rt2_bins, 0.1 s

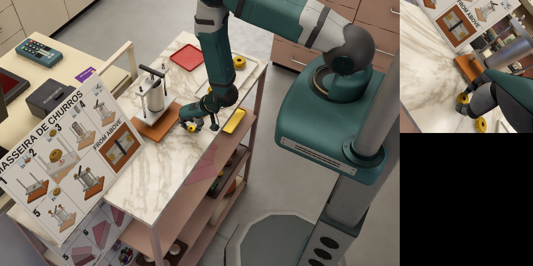R 460 51 18, 2 -8 -100, 98 20 0, 12, tips 16 28 124, 15 66 125, 7 45 63. Base. Camera -27 812 1135, 32 -53 -78, -86 -51 0

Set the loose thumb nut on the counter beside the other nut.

0 128 128 128 133 128 121 255 128 128 128 128 128 128 128 128 128 128 128 128
